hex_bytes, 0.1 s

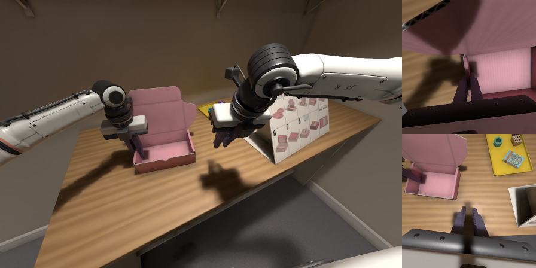R 64 300 310, -17 92 34, 97 9 24, 20. L -248 407 358, -1 100 6, 97 0 25, 9. Base. Head -14 40. Camera 1258, 0 65 76, 100 0 0

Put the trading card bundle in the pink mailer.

800800800800800800D82800800800800800800C43800800800800800
